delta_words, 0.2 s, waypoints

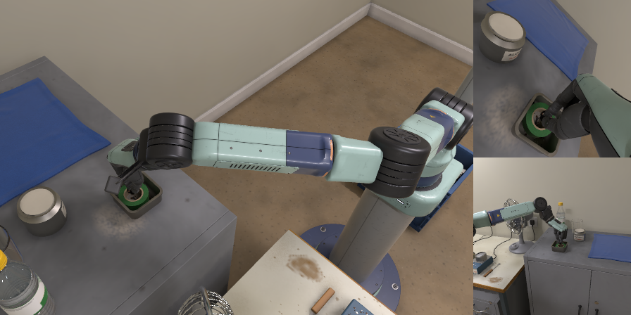R -167 692 488, 0 100 0, -78 0 62, 0, tips 15 37 125, 17 50 125, 7 44 66, -10 42 59, -21 40 54. Camera 1648, 5 77 64, 100 -7 0

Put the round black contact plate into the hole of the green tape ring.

R down 21 near 1 tipaway 0t501508498i500499499m500500500r500500500l500500500
